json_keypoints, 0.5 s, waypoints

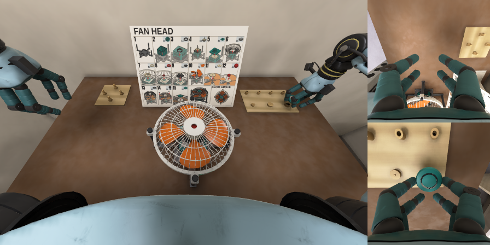R 479 -480 51, 0 0 -100, 0 -100 0, 45, tips 18 -30 131, 19 31 131, -19 17 129, -19 -16 128. L 344 349 196, 0 0 -100, 100 -3 0, 36, tips 19 26 131, 19 -26 131, -19 -26 131, -19 26 131. Base. Head 0 57. Camera 122 0 445, 54 0 -84, 0 -100 0
{"right": {"points": [478.8, -479.8, 171.2, 479.1, -447.3, 51.2, 478.9, -512.2, 51.2], "thumb": [18.1, -29.6, 130.7], "index": [18.6, 31.4, 131.0], "middle": [-18.6, 16.5, 128.6], "ring": [-18.6, -16.4, 128.3]}, "left": {"points": [344.6, 349.0, 316.5, 372.5, 348.4, 196.4, 316.2, 349.9, 196.5], "thumb": [18.6, 26.3, 131.4], "index": [18.6, -26.2, 131.0], "middle": [-18.6, -26.2, 131.2], "ring": [-18.6, 26.0, 131.1]}, "base": [0.0, 0.0, 0.000], "head": [0.001, 1.000]}

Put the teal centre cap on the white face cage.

{"right": {"points": [477.0, -474.9, 182.9, 476.8, -450.0, 62.9, 477.1, -499.8, 62.9], "thumb": [18.1, -23.7, 130.1], "index": [18.6, 20.3, 129.3], "middle": [-18.6, 21.4, 130.1], "ring": [-18.6, -20.7, 129.6]}, "left": {"points": [344.6, 349.1, 316.4, 372.6, 348.5, 196.4, 316.2, 349.9, 196.5], "index": [18.6, -26.3, 131.0], "middle": [-18.6, -26.1, 131.2], "ring": [-18.6, 25.8, 131.5]}, "base": [-0.2, 0.0, 0.000]}
